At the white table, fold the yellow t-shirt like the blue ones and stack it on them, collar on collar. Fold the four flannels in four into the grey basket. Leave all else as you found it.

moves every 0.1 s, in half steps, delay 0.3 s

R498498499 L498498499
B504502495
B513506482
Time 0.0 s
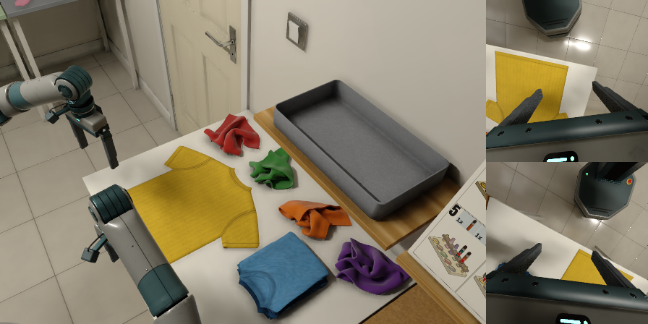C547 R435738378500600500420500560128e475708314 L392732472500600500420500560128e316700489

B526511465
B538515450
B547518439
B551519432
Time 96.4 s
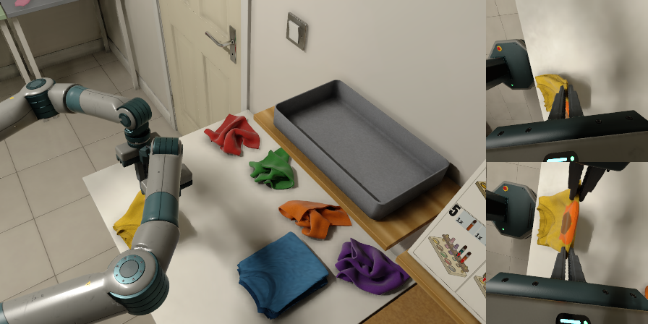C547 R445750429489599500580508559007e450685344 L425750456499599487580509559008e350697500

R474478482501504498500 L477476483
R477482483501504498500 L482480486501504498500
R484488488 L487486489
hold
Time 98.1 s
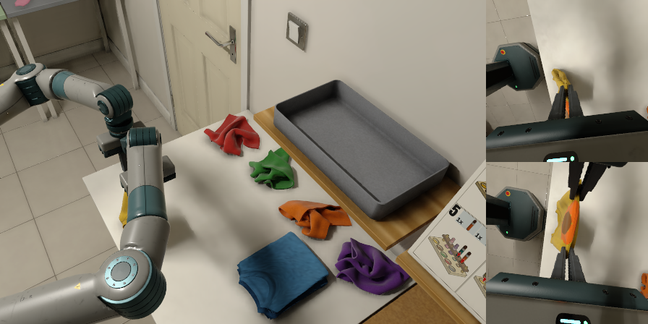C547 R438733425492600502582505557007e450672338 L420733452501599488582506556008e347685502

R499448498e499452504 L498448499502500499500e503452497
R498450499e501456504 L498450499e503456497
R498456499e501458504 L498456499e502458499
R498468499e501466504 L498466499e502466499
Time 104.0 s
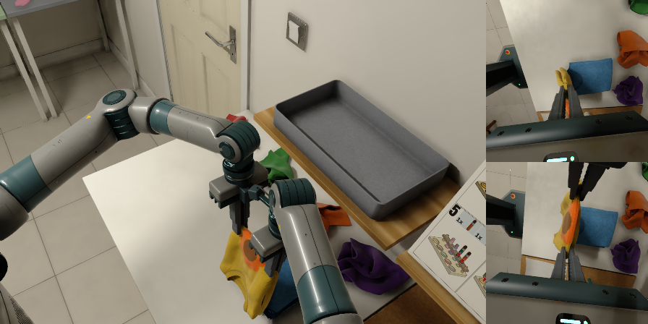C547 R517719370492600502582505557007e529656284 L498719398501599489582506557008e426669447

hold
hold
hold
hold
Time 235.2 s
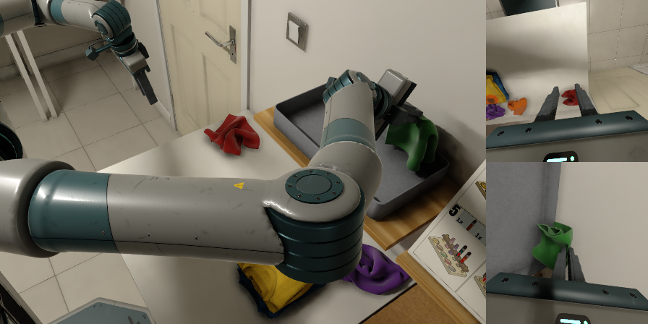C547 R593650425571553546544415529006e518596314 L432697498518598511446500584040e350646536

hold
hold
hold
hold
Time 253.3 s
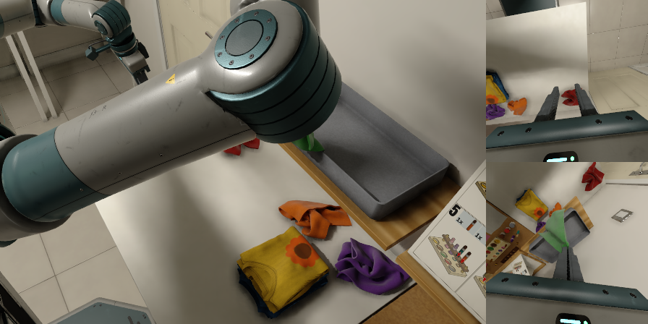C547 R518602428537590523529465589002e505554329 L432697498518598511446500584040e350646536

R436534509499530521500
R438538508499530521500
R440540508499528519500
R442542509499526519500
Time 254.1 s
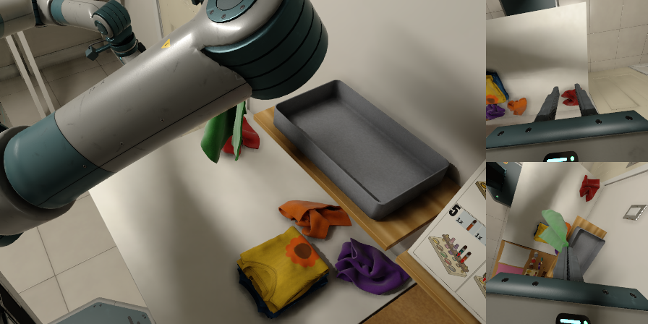C547 R499613431523597512563476574002e504553341 L432697498518598511446500584040e350646536

R457538509499520513500
R461534508501518512500
R474522505
hold
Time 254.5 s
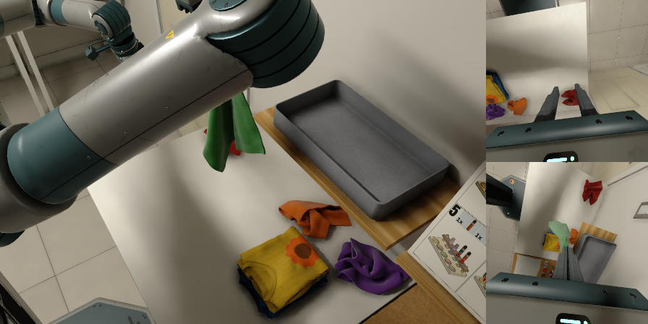C547 R490621434515599509575483564002e504554346 L432697498518598511446500584040e350646536

R495502497
hold
hold
hold
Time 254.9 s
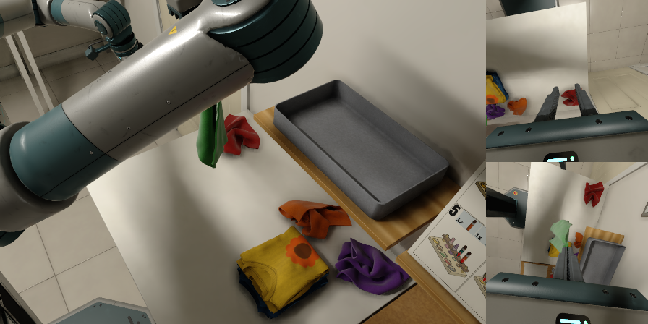C547 R487624435512599508578486561002e504555348 L432697498518598511446500584040e350646536

hold
R499498498
hold
hold
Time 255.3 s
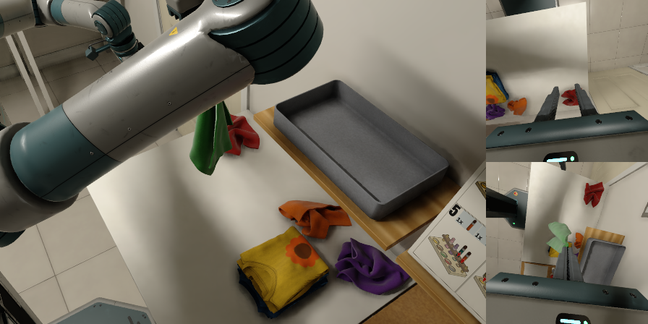C547 R487624435511599508578486561002e504555348 L431697498518598511446500584040e350646536

hold
hold
B495504500
B483511500
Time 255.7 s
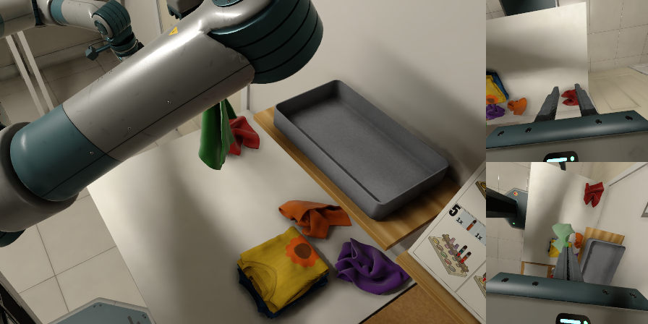C547 R487624435511599508578486561002e504555348 L431697498518598511446500584040e350646536

R495498497 B470520500
B459527500
B453532500
B451533500
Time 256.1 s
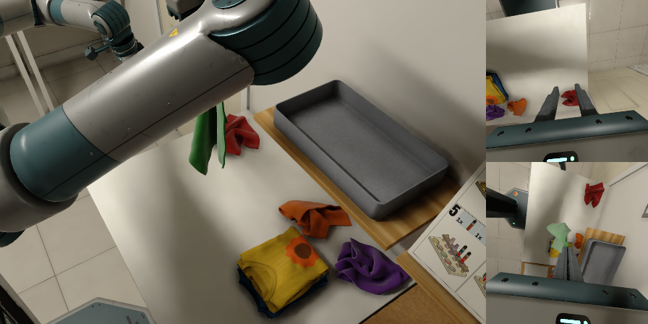C547 R482625435510599508578487561002e497555348 L426697498517598511446500584040e342646536

B455530500
B464524500
R518506497499502502500 B477515500
R517504493
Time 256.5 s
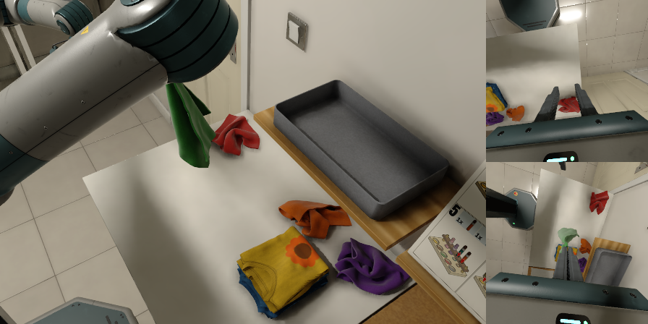C547 R454623436512599509578485561002e474555349 L399696499518598511446501584040e319646537

hold
R507500494501500502500
R497498497
hold
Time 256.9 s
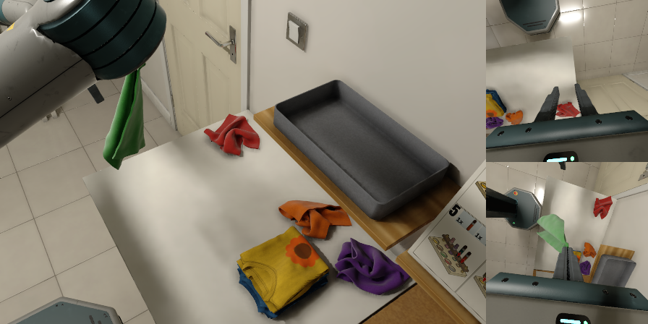C547 R450624436512599508578486560002e467556348 L394697499518598511446500584040e314647537

hold
hold
hold
hold
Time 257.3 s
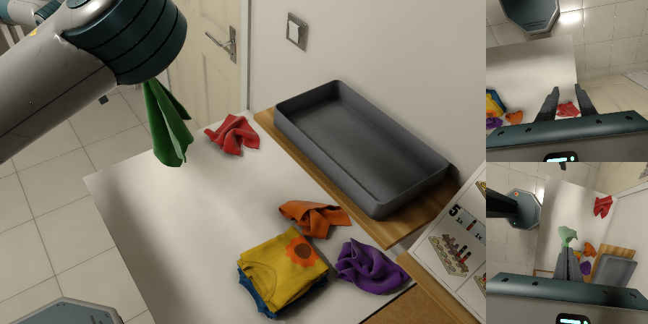C547 R450624436511599508578486561002e467555349 L395697499517598511446500584040e312646537

hold
hold
hold
hold
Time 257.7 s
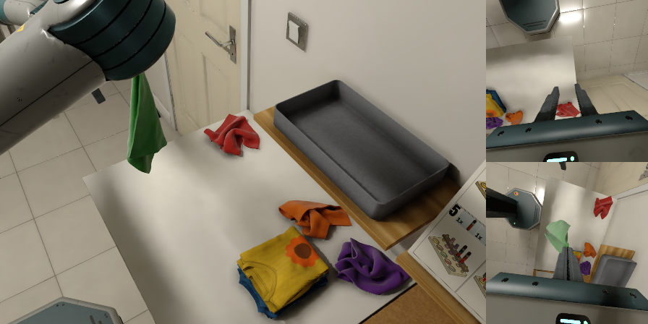C547 R450624436511599508578486561002e467555349 L394697499518598511446500584040e313646537

R497498497
R499504496 L499504498
R501516498e503520503 L501514498e504516499
R501530496e501534502 L501528496e504532499
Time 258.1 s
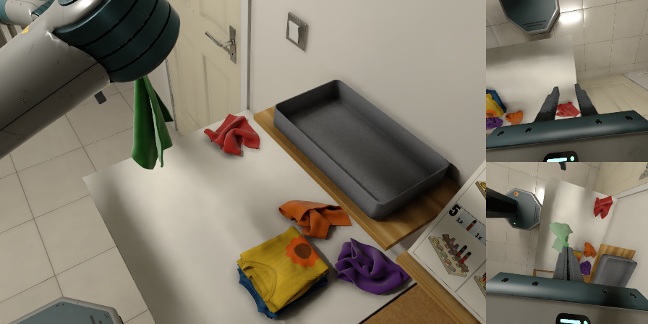C547 R450624436511599508578486561002e467555349 L394697499518598511446500584040e312646537

R499544496e501550502 L499544496e504548499
R499556496e503560503 L499556496e502558499
R499564496e505564505 L499564498e499562498
R499560496e505562503 L499560498e501558498
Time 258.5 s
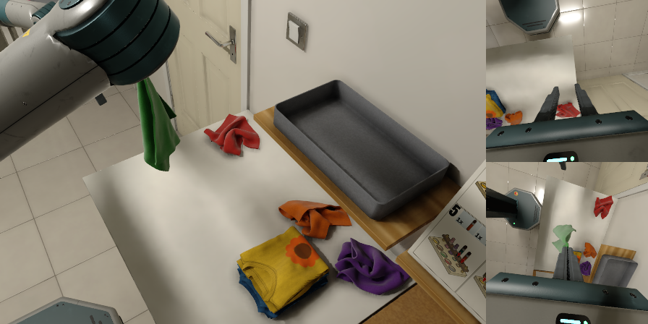C547 R450629436511599508578486561002e467559349 L394701499518598511446500584040e312650537

R499554496e503558503 L499554498e502554499
R499550496e501556502 L499550496e502554499
R499552496e501556502 L499550496e502554499
R499552496e501556504 L499552496e504556499
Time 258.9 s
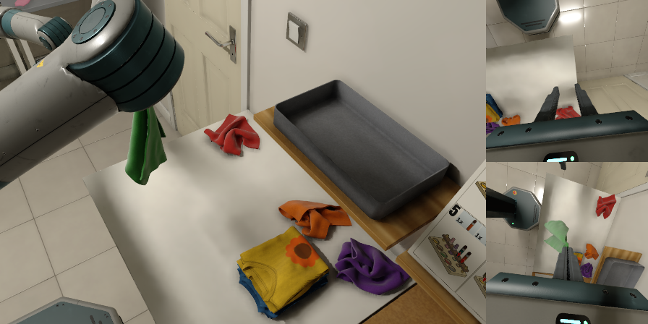C547 R450638436511599508578486561002e468569349 L394710499517598511446500584040e312660536

R499552496e501556504 L499552498e504554499
R499550498e501556504 L499550498e504554499
R499550498e501556504 L499548498e504552501
R499550496e501558504 L499550498e502554499
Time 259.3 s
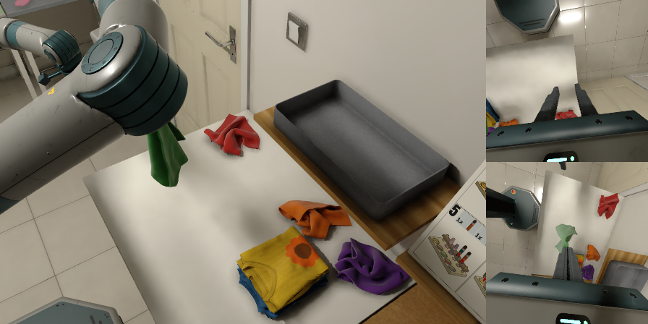C547 R450647436511599508578486561002e468578349 L394719499518598511446500584040e312669536

R497552497e501558502 L499552496e502554499
R499552496e501558502 L499552496e502556499
R499546496e501556502 L499546496e504554501
R499534496e498548501 L499534498e507546502
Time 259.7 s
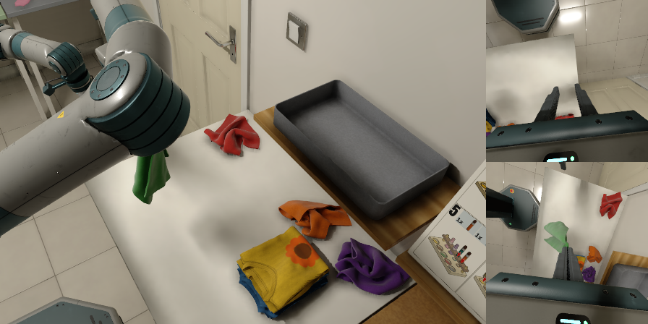C547 R450657436511599508578486561002e468587349 L394729499518598511446500584040e312678536

R499520496 L499520498
hold
hold
hold
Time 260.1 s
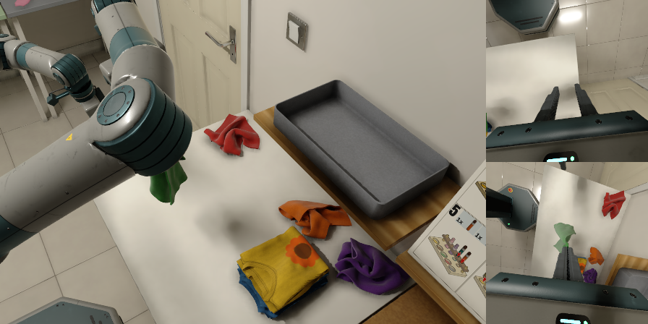C547 R450663436511599508578486561002e467594349 L394736499518598511446500584040e313685537

L500500494496496501500
R499502498 L504500491490492501500
R500504500 L507502488484488500500
R500504500499502502500 L507502486482488501500
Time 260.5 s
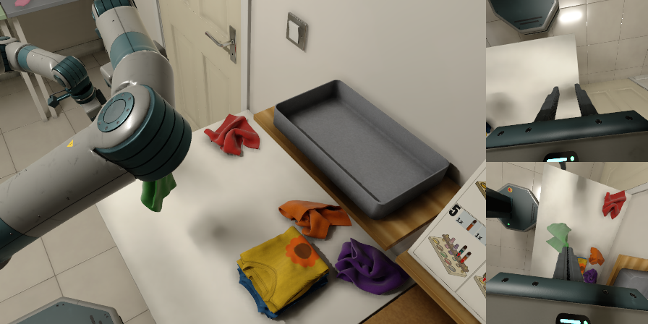C547 R450664436511599508578486561002e467595349 L394736499518598511446500584040e313685537

R500504500 L506502484480486501500
R499504498 L506500484478484502500
R499504498 L508500483476484502500
R500504500501502502500 L510500483476482502500
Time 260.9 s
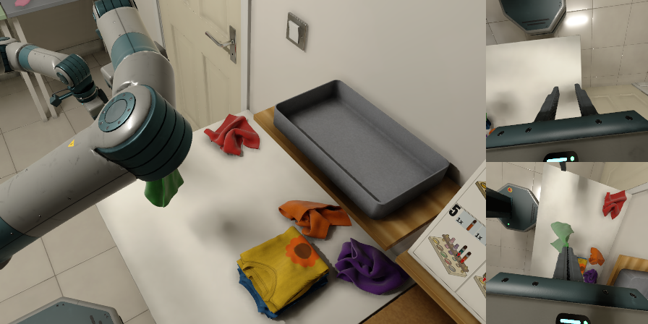C547 R450664436511599508579487560002e467595350 L395737497516599503441507580040e312686536

R500504500 L509502481473482501500
R500506500499502502500 L511502480473480501500
R500506500 L511502480471480501500
R500506500499502502500 L513500478469478502500
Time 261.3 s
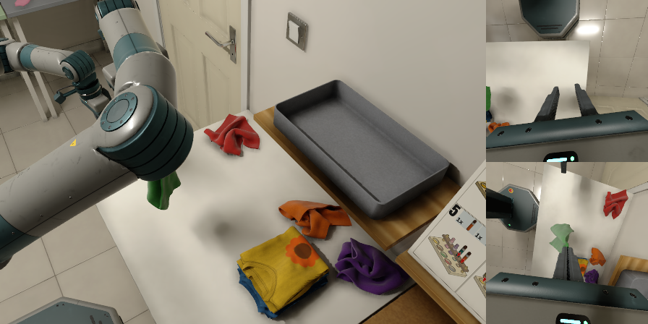C547 R450665437510599507579488560002e468596350 L397737494515598490432518571040e311687536

R501506502 L513500478468478503500
R500506500499502502500 L513500478468478503500
R500508500 L515500477468476503500
R500508500499502502500 L515500477465476501500
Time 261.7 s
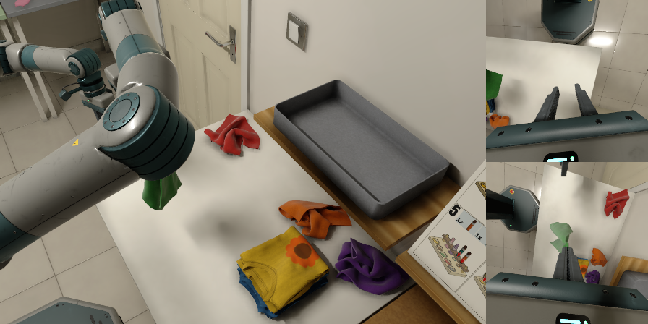C547 R450667437509599506580489559002e468597351 L399738491516595475424528558040e309689536

R501508502 L515500477465474501500
R501508502499502502500 L517498479463474502500
R501508502499502502500 L517498477464474504500
R501508502499502502500 L519498476464474504500
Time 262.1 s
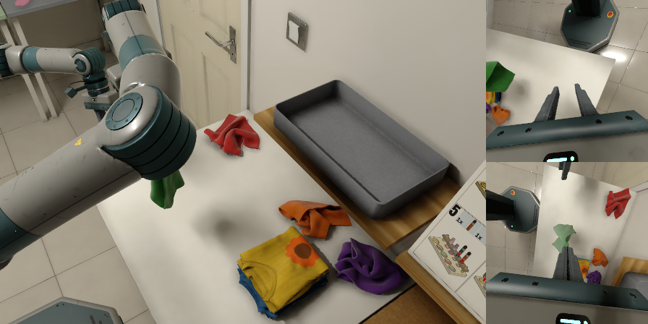C547 R451668438507600505580491559002e468598352 L401738488519589459416537541040e307691535

R502506499499502502500 L519496476463474502500
R502506499499502502500 L519496476463474502500
R500508500 L519496478463472502500
R501508502499502502500 L519496478461472502500
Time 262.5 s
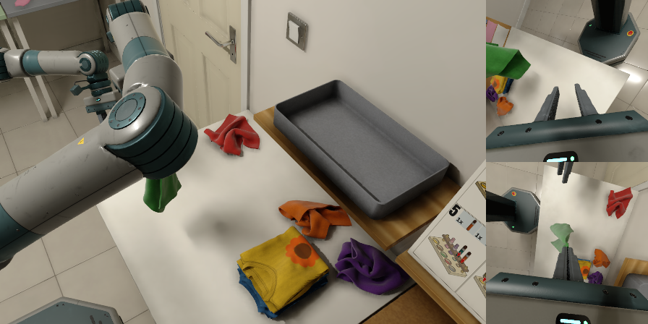C547 R451670439506600504581492558002e469599353 L405738485525579444411541519040e304694533

R501508502 L519498478461472502500
R501508502499502502500 L518496481461474502500
R500508500499502502500 L518496481464474504500
R500508500499502502500 L520496480464474504500
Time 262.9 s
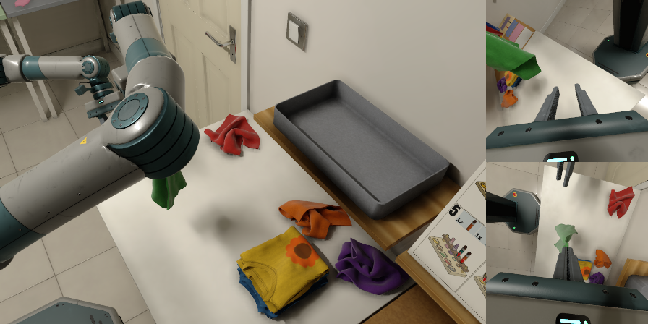C547 R451671439505600503582494558002e469600355 L407738482532568434409542499040e300698531

R502508499499502502500 L520496480466474503500
R502506501499502502500 L520496482465474501500
R501506502 L519494485465476501500
R501506502499502502500 L517496485465476501500
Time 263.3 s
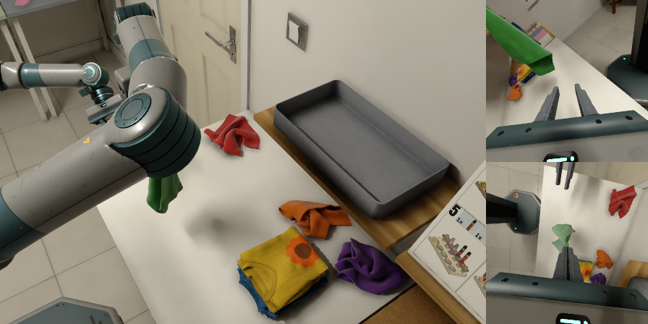C547 R451673440504600502582496557002e469601356 L411737478543552426411536474040e297702528

R500506500 L517496485468476503500
R500506500499502502500 L517496485469476502500
R500506500 L517496487469478502500
R500506500499502502500 L515496488469480502500
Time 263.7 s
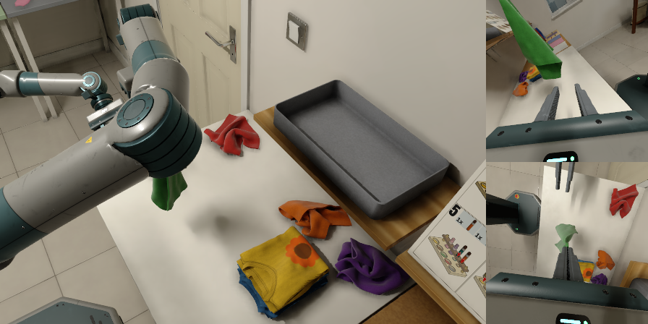C547 R452674441503600501583497556002e470602357 L414737476553538424415528455040e293707524

R500506500 L516496490471480501500
R500506500 L514496490473480501500
R500504500501502502500 L514496490475482500500
R500504500 L512498491476484502500
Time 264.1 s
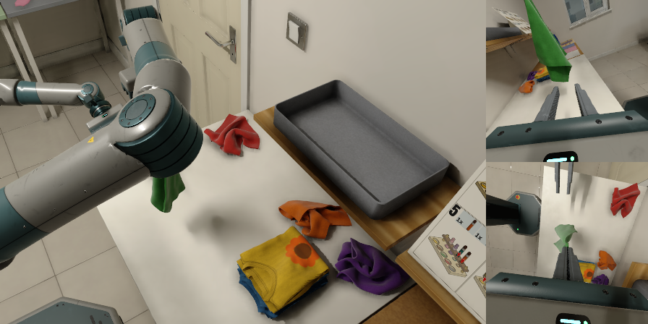C547 R452675442501600501583498555002e470603358 L417737475561525425421518441040e291712520

L512496491478484502500
R499504498499502502500 L511498493480484501500
R499502498 L508498492482486501500
R499502498 L507498494484488500500
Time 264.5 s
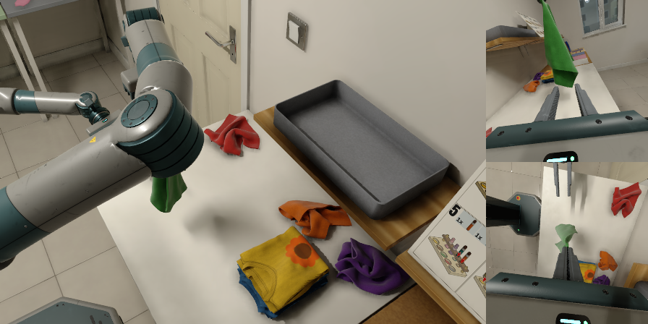C547 R452677442501600501584499555002e470604358 L419736474569516429427508432040e288717516

L505498495
R499500498
L501498498498498501500
hold
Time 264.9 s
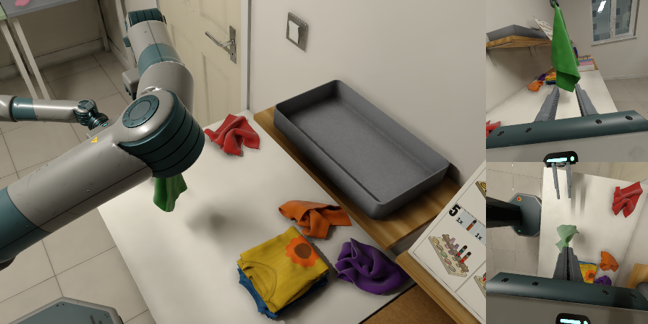C547 R452677442500600500584500554002e470604359 L421736473573509433432500426040e286720513

hold
L499498496
hold
hold
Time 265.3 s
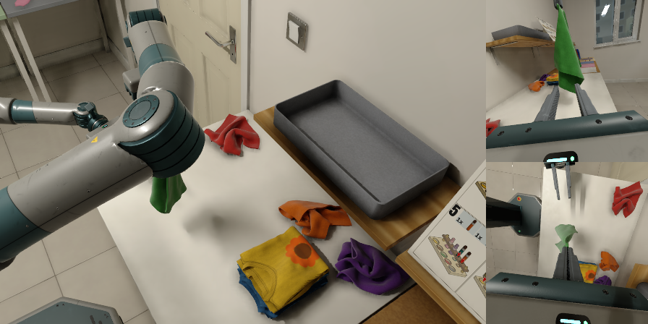C547 R452677443500600500584500554002e470604359 L421736473574509433433499426040e286721513

hold
hold
hold
hold
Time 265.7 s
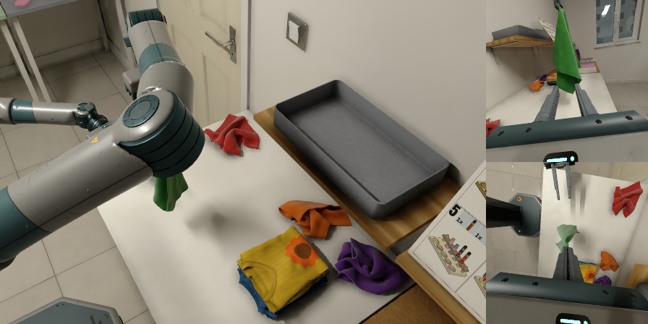C547 R452677442500600500584500554002e470604359 L421736473574509433433499426040e286721513

hold
hold
hold
hold
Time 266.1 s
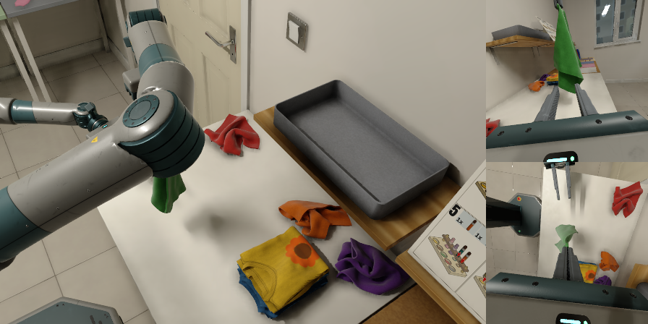C547 R452677442500600500584500554002e470604359 L421736473574509433433499426040e286721513

hold
hold
hold
hold
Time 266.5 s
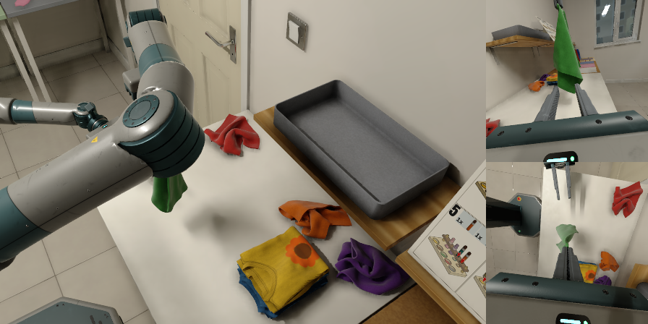C547 R452677442500600500584500554002e470604359 L421736473574509433433499426040e286721513

hold
hold
hold
hold
